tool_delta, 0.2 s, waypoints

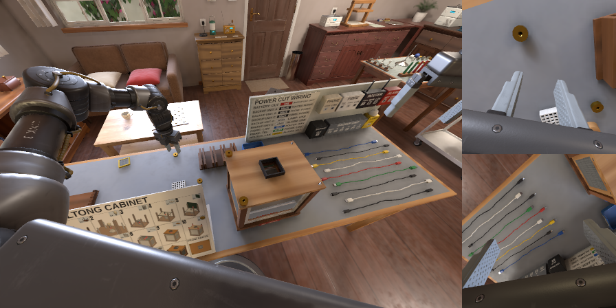R 449 220 309, 0 100 0, -98 0 21, 110. L -289 584 516, 0 100 -1, 96 -1 -27, 42. Base. Head 12 50. Camera 1453, 0 77 64, 100 0 0

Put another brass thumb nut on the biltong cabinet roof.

R500500500500500500500 L526467524501502489500 B500500500
